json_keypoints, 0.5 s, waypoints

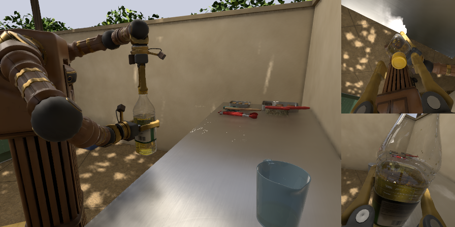R 435 -143 1071, 85 53 0, 53 -85 -1, 88. L 422 -150 1224, 0 0 -100, -10 -99 0, 62. Camera 260 -971 1329, 31 92 -26, 94 -33 -3
{"right": {"points": [333.4, -206.6, 1071.4, 406.4, -97.1, 1072.0, 463.8, -188.6, 1070.5]}, "left": {"points": [421.9, -149.3, 1343.8, 417.9, -190.8, 1223.9, 426.4, -108.8, 1223.6]}}

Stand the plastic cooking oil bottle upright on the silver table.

{"right": {"points": [358.4, -258.5, 1072.8, 428.2, -149.1, 1072.8, 485.0, -230.0, 1071.6]}, "left": {"points": [420.0, -149.0, 1395.9, 415.7, -190.4, 1276.0, 424.8, -108.5, 1275.7]}}
